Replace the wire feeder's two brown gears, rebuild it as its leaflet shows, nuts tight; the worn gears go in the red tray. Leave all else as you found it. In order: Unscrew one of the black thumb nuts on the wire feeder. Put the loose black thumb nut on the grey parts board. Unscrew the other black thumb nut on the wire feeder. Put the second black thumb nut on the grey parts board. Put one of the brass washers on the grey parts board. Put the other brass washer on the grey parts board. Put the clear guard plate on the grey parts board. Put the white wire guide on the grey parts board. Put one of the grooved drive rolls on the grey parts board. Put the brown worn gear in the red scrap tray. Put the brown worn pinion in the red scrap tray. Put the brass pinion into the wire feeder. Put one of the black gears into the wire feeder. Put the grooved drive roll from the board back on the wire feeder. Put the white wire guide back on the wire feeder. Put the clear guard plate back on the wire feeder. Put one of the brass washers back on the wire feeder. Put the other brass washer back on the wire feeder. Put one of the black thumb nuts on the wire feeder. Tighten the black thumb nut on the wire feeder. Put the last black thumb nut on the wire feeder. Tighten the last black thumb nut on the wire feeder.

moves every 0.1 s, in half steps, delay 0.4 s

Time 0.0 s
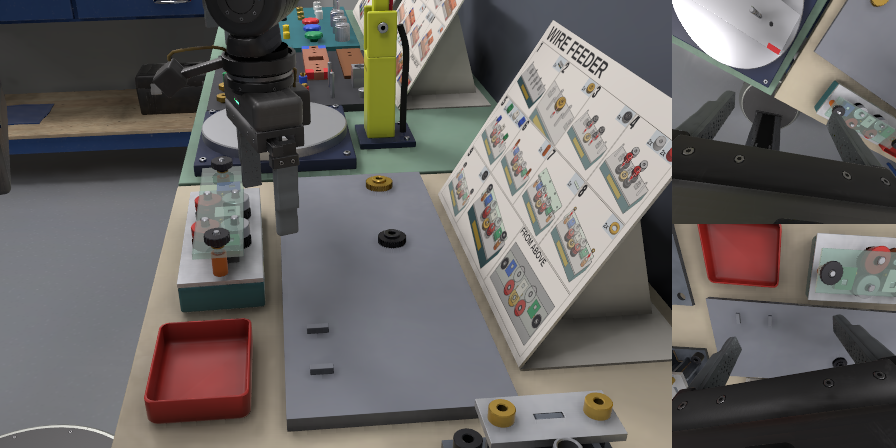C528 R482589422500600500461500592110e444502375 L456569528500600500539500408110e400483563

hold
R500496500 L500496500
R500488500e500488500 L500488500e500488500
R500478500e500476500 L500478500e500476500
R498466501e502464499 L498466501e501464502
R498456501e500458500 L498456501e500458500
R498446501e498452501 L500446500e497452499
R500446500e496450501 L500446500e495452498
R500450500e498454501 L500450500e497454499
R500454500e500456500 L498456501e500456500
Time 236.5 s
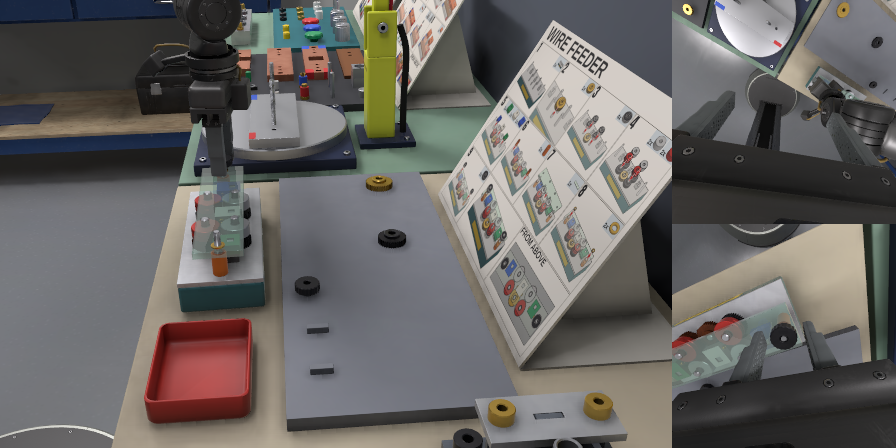C528 R458606489501600500510500600045e484520439 L456519528500600500539500408110e402431564

R500500500502564499500
R500500500502564499500
R500500500500566500500
R500500500500566500500
R497500499500566500500
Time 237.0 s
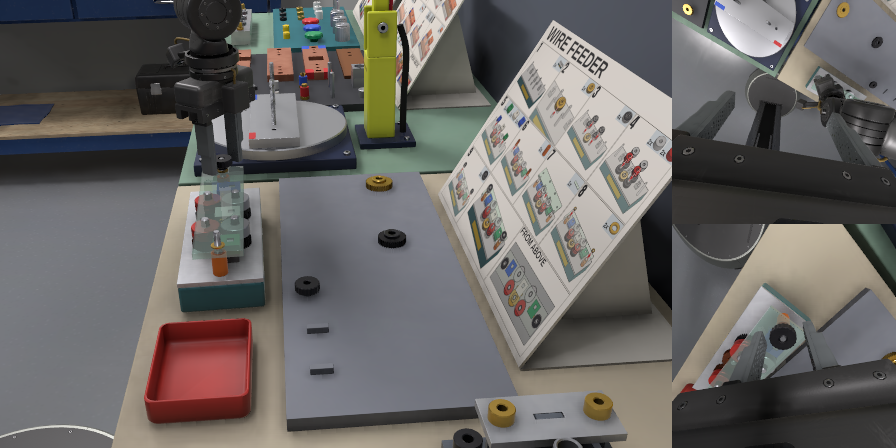C528 R458606489500600500561500579045e484522438 L456519528500600500539500408110e402431564

R499500498500564500500
R500500500500564500500
R500500500500566500500
R500500500500566500500
R500500500500564500500
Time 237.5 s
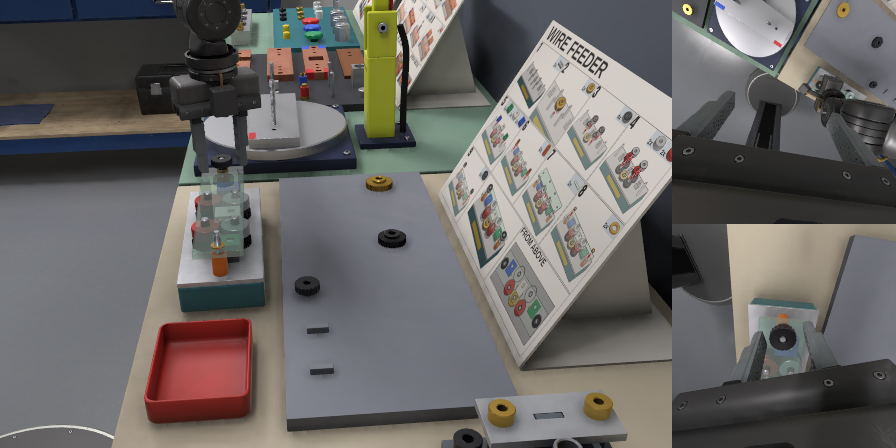C528 R458606489500600500595500532045e483523437 L456519528500600500539500408110e402431564

R501500502499564498500
R500500500499566498500
R498500501502566499500
R498498501502564499500
R500498500500564500500
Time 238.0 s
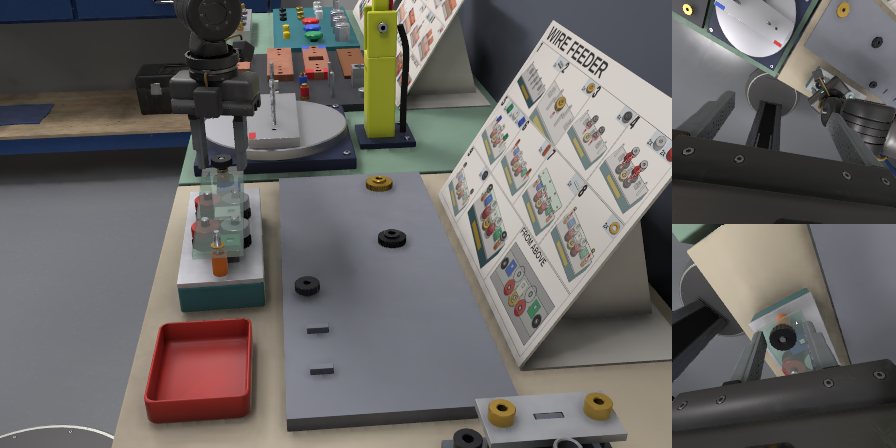C528 R458606489500600500597500475045e483525437 L456519528500600500539500408110e402431564

R500500500500566500500
R500500500500566500500
R500500500500566500500
R500500500500564500500
R500500500502564499500
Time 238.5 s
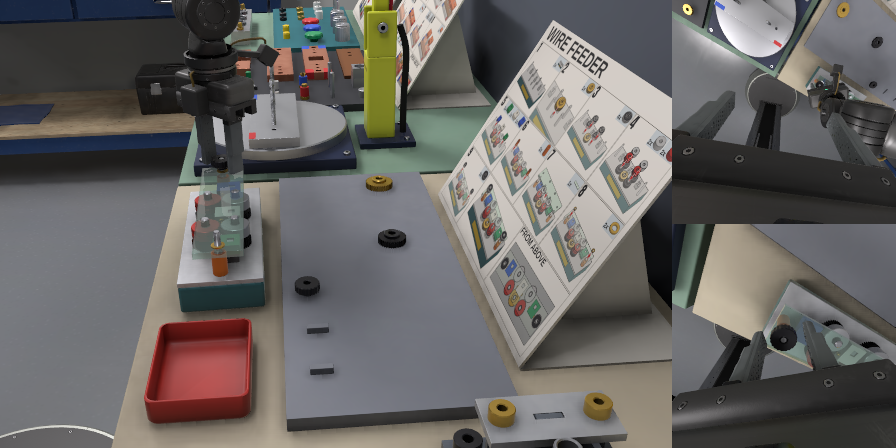C528 R458606489501600500567499426045e483525437 L456519528500600500539500408110e402431564

R500500500502564499500
R498500501500556500500
R498500501500532500500
hold
hold
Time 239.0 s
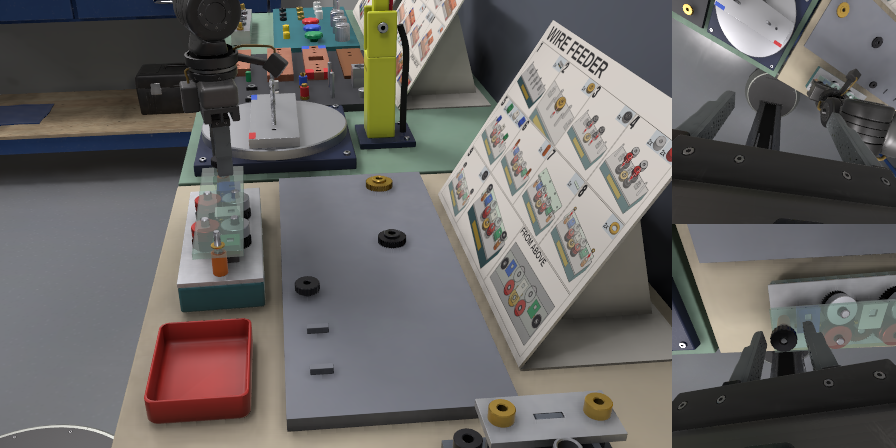C528 R459606489501600500516500401045e483525437 L456519528500600500539500408110e402431564

hold
hold
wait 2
R500500500500500500497
hold
hold
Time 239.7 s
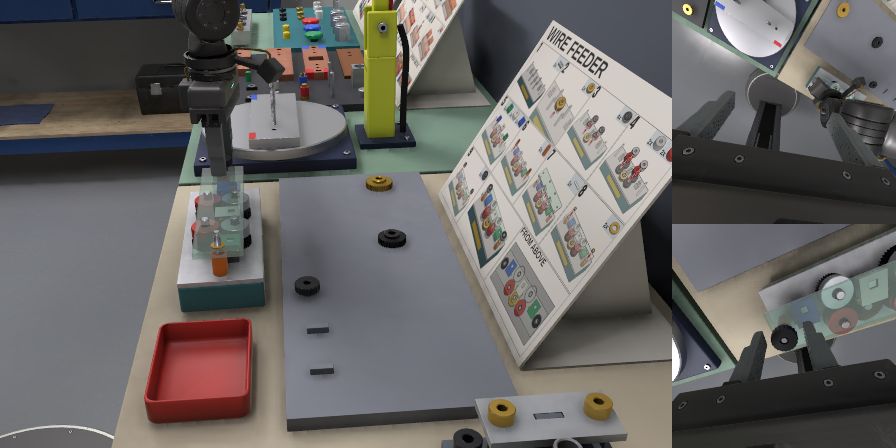C528 R458606489501600500496500400045e483525437 L456519528500600500539500408110e402431564

R500498500500500500497
hold
R500500500500500500497
hold
R500500500500500500497
hold
R500500500500500500497
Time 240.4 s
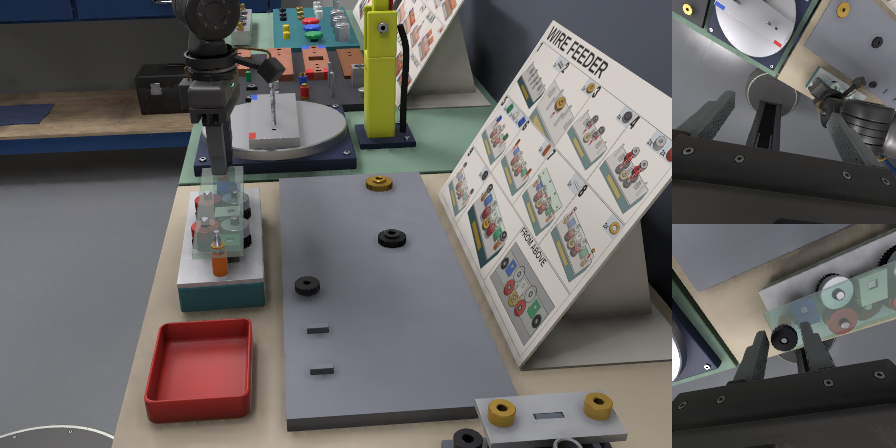C528 R458606489501600500496500400035e483525437 L456519528500600500539500408110e402431564

hold
R500500500500500500497
hold
R500498500500500500497
hold
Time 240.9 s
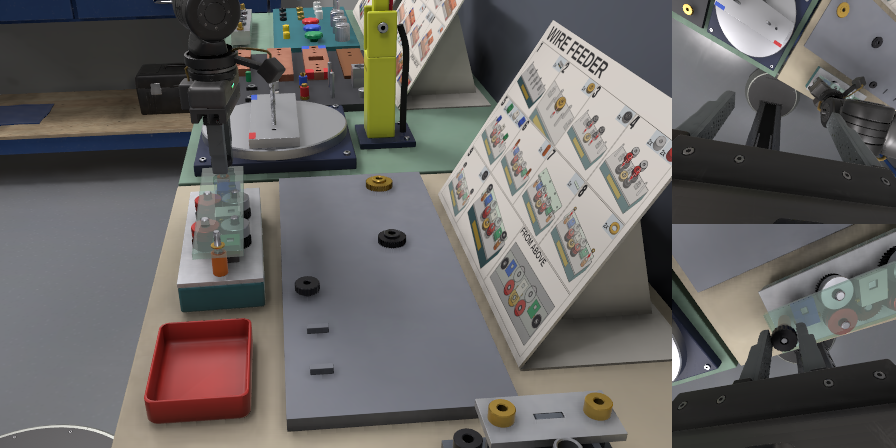C528 R459606489501600500496500400029e483525437 L456519528500600500539500408110e402431564

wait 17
R500498500500496500500
R500498500500484500500
R500498500500472500500
R500498500500468500500
R500498500500468500500
R500498500500468500500
R500498500500466500500
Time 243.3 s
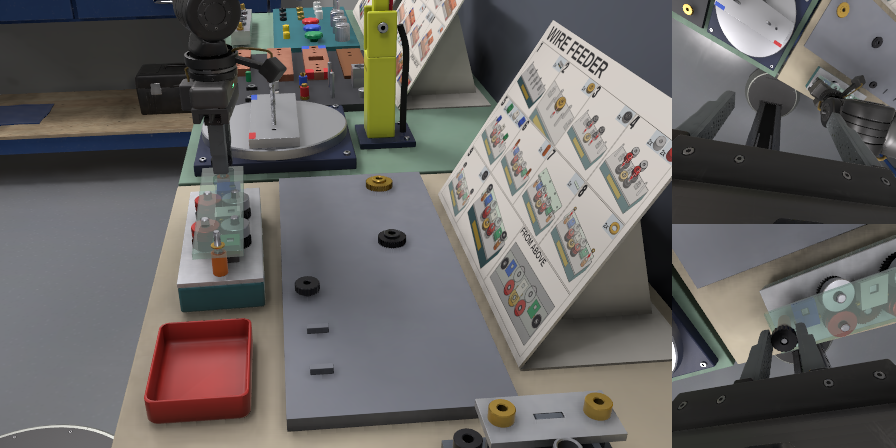C528 R459606489501600500506500400029e483525437 L456519528500600500539500408110e402431564

R500498500498466501500
R500498500498468501500
R500498500500468500500
R500498500500468500500
R500498500500468500500
